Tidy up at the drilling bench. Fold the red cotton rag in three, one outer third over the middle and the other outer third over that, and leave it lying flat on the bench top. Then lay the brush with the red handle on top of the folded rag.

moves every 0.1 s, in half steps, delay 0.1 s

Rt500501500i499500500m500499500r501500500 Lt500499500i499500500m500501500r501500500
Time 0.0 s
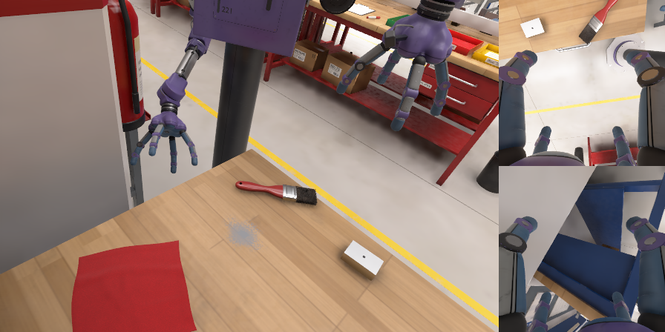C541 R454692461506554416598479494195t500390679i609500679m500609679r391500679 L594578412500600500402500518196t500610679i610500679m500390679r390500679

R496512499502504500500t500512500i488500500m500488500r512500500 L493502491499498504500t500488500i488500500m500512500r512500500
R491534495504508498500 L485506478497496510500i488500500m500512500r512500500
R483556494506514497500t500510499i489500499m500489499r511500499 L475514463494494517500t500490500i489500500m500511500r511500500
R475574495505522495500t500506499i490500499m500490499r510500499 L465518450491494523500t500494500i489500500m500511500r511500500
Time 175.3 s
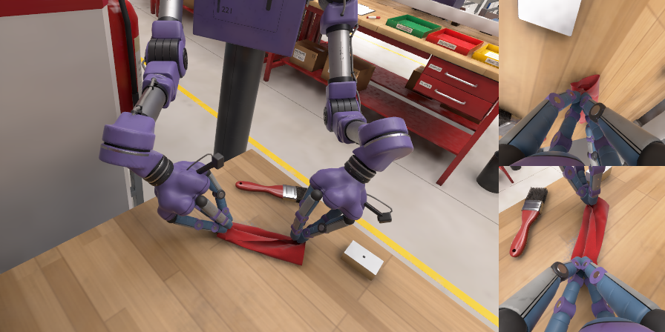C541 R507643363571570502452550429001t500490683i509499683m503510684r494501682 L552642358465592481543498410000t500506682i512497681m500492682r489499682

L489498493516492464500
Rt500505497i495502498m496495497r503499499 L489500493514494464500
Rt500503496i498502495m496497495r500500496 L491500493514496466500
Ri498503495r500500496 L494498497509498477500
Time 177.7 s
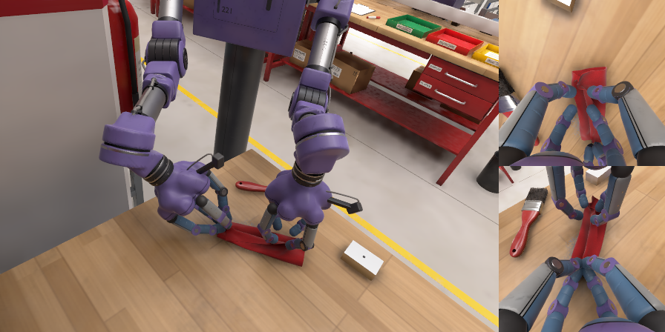C541 R507643363571570502452550429003t500490679i511501680m501512680r490501679 L543644359500600500546500411034t500527679i527500679m500473679r474500678

Rr506499497
Ri493499496
L500500500501498506500t500512500i512500500m500488500r487500500
L502498500506498517500t500517500i517500500m500483500r482500500
L504496498507500527500
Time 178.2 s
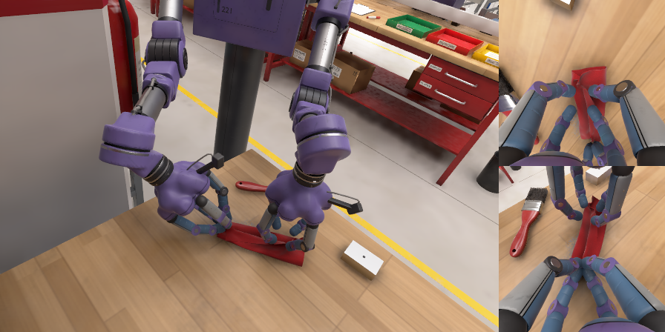C541 R507643363571570502452550429003t500489679i511500680m501512680r489501679 L542644359495600502546504412053t500537679i536500678m500464679r464500678

L503494496506502531500
Ri494500497r505499497 L501496496506500531500
Rt500504498 L501498496506500531500
L501500496506500530500
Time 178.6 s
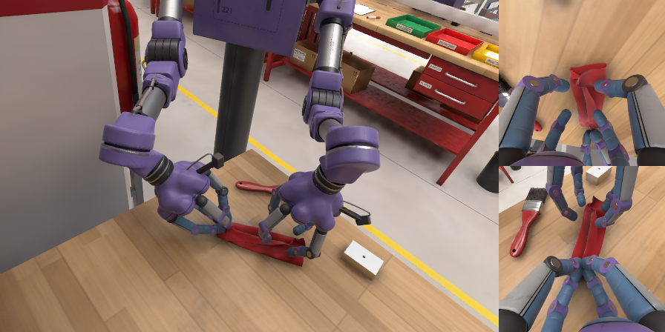C541 R507643363571570502452550429003t500489679i511500680m501512680r489501679 L542643358473596506544518412068t500544679i544500679m500456679r456500678

L502500500506500530500
Rm500494497 L501500504505500524500
L499502510
Rr505498497 L494502515501500504500
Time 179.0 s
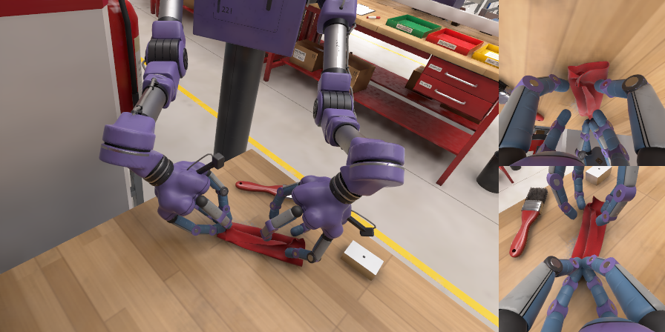C541 R507643363571570502452550429004t500489679i511500680m501512680r489501679 L542643359459591509540527412068t500544679i544500679m500456679r456500678

L492500517498500502500
Ri494501496 L494498519496500502500
Rr505499497 L494498519496500501500
L494498519494500501500
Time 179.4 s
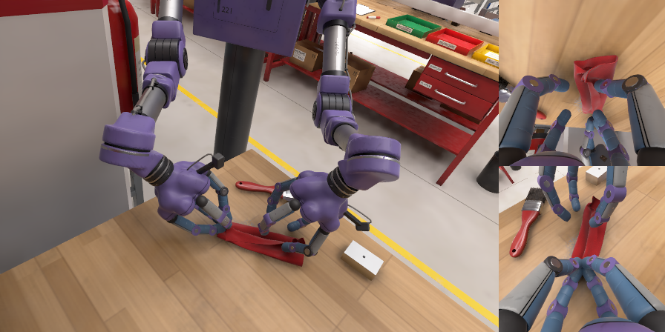C541 R507643363571570502452551429004t500489679i511500680m501512680r489501679 L540643363458591507540525412068t500544679i544500679m500456679r456500678

Ri495500497 L492496517492502503500
L492498519492502503500
L492498519492500503500
Rt500503497 L492500519492500503500
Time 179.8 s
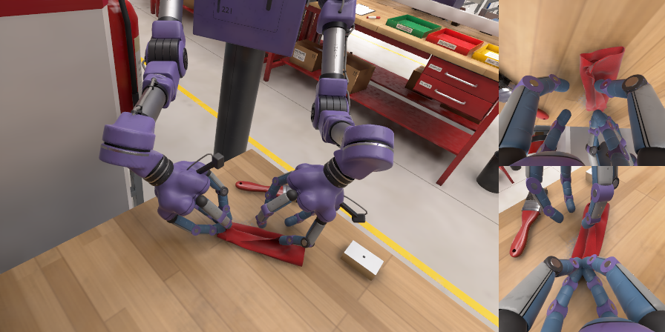C541 R507643363571570502452551429003t500489679i512500680m501512680r489501679 L538642367457590502539521410068t500544679i544500679m500456679r456500678

L492502519492500503500
Rt500503498 L494502517494500503500
Rr504499497 L497502508496500502500
Rt500494500i503501499m499503499r496499500
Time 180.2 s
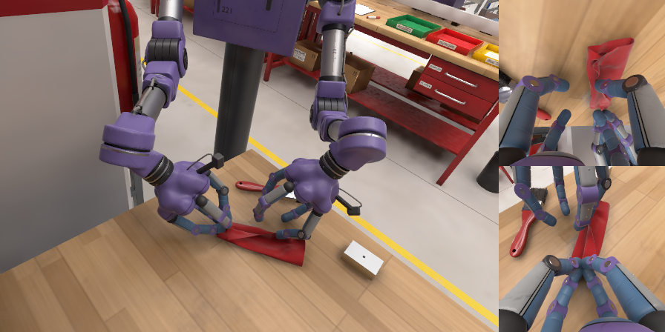C541 R507643363571570502452551429004t500488678i512500679m501512680r489501679 L537642370455589497539517409068t500544679i544500679m500456679r456500678

Rt500497498i499501497m499499497r500499498
hold
Rt500510494i486501490m500485489r514501490
Rt500519489i474501481m500473480r526501481
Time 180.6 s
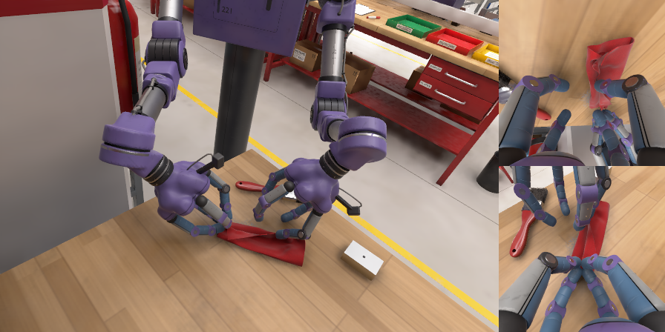C541 R507643363571570502452550429005t500487676i511500676m500512677r489500676 L537642370455589497539517409068t500544679i544500679m500456679r456500678

Rt500522485i470501475m500469474r530501475
Rt500516490i477500483m500476482r523500483
Rt500509494i486500490m500484489r514500490
Rt500503498i494499497m499493496r506499496
R498496498498502502500t500500499i499499498m499497497r502499498 L498500498502500500500
R491484489497506504500t500490501i510499501m499509501r490499501 L495498495506500499500
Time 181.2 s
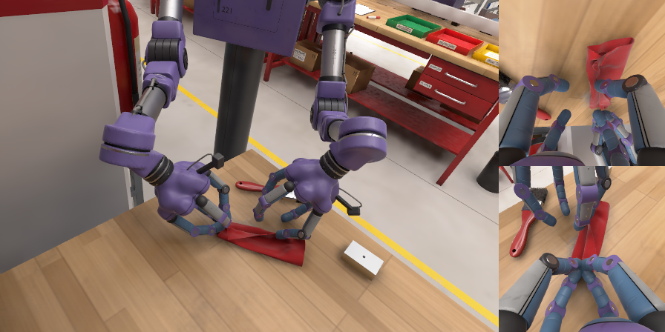C541 R507643363571571501451550429004t500487676i510500675m500512676r490499675 L537642370455589498539517409068t500544679i544500679m500456679r456500678

R483468476497512506500t500478502i527499503m500526503r474499503 L490498487508500497500
R475452465497518508500t500475502i535500504m500534504r466499504 L486498484508500497500
R471444461497524510500t500479502i526500503m500526503r474500503 L480500482508500497500
R465442462497528510500t500489501i512500501m500512501r487501501 L476502485506500497500
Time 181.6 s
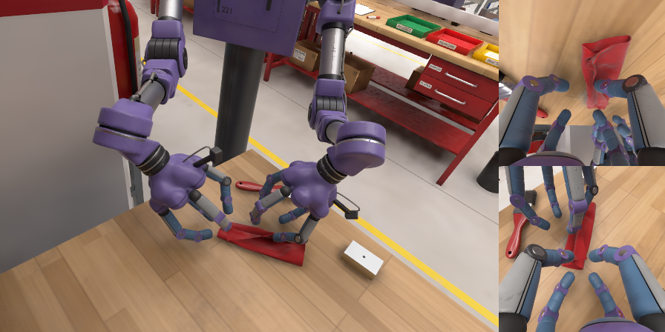C541 R502634356566575491440545434060t500461678i541499679m499541679r459498679 L535642367456590503539522411068t500544679i544500679m500456679r456500678

R463444462497532510500t500496501r497501500 L470502488506500497500
R461448465499534510500i499501500m500499500r501501500 L465502492
R462454469501534510500t500501500m500498500 L465502496502500500500
R460458473501536510500i498501500r502500500 L468504504500500500500
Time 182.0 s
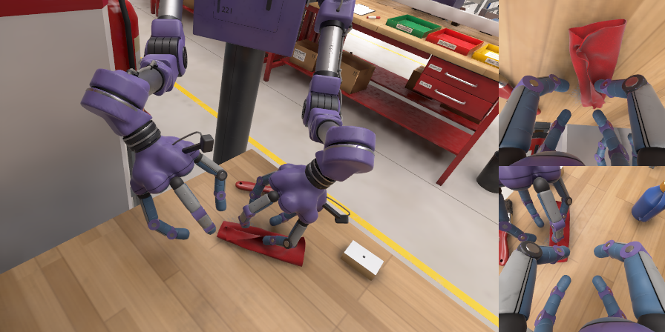C541 R494624348556579477423540451066t500457679i543500679m499544679r457500679 L528643365457590506539525411068t500544679i544500679m500456679r456500678

R461460475501536508500t500502500i498500500m500498500 L471500510496500501500
R465462476501534506500r502500500 L473498513
R465462478501532504500 L476500515494500501500
R467462482500528502500i499500500m501499499 L478500517492500503500
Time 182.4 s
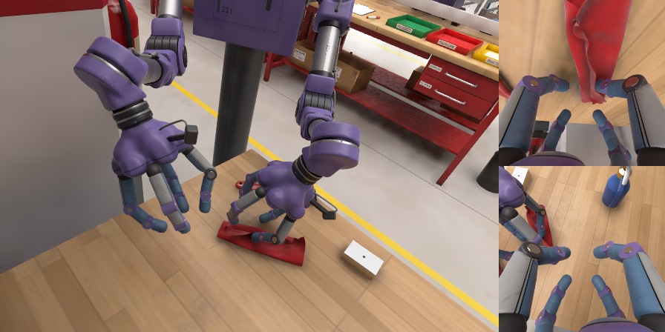C541 R485616343545582465411537472063t500459679i541500679m499542679r459500679 L522643367457590504539522411068t500544679i544500679m500456679r456500678

R472464485498524502500 L478500521492500503500
R480474488498518502500 L482500520492500503500
R489484493498512500500t500501500i499500500m500499500r501500500 L484500518492500503500
hold
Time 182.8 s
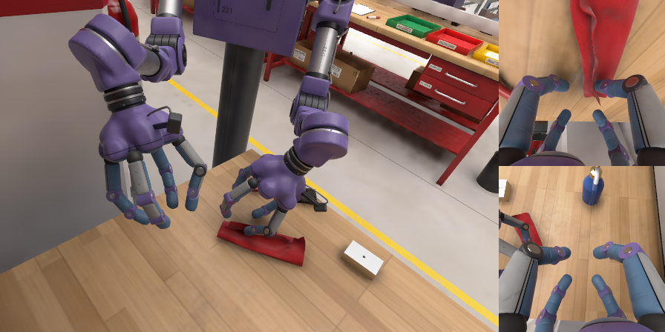C541 R481610340540582458408536484061t500460679i541500679m500541678r459500679 L518643371455589498539517409068t500544679i544500679m500456679r456500678

L496500502
hold
hold
hold
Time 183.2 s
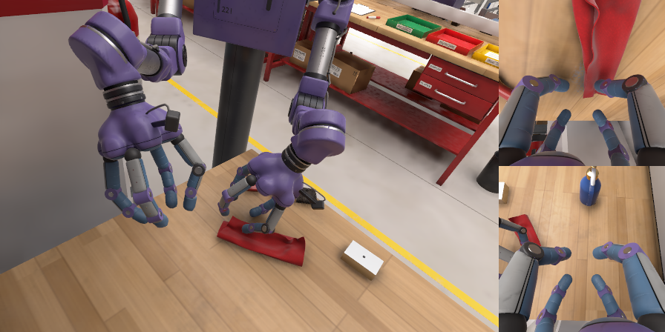C541 R480610340540582458408536485060t500460679i540500679m500540679r460500679 L518643372455589498539517409068t500544679i544500679m500456679r456500678

hold
hold
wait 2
L502490498495500495500
L505478493493498491500
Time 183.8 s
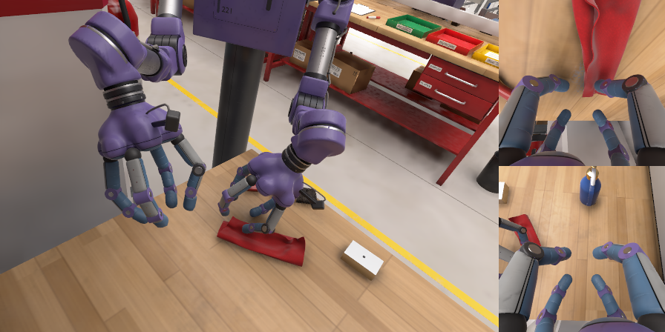C541 R480610340540582458408536484060t500460679i540500679m500540679r460500679 L518642371456590497539516409068t500544679i544500679m500456679r456500678

L516468482486494486500
L530466470482490482500
L545472460479488480500
L557482453479484478500
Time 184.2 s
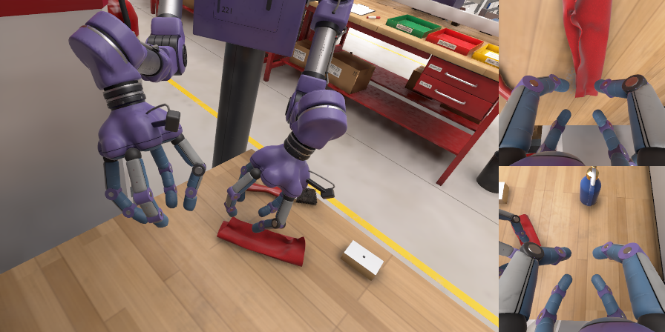C541 R480610340540582458408536484060t500460679i540500679m500540679r460500679 L524636365467593484545500411068t500544679i544500679m500456679r456500678

L562494448477482477500
L558504450475482477500
L551514459477482481500
L541522471480482484500
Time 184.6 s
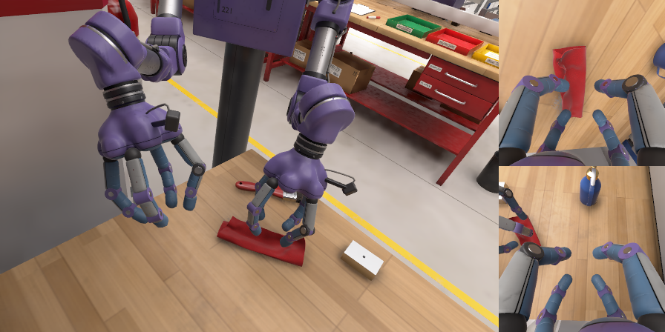C541 R480610340540582458408536484060t500460679i540500679m500540679r460500679 L537636354485593466555480419068t500544679i544500679m500456679r456500678

L529526486484488488500
L520526497489494493500
L515526506496498497500
L513522508
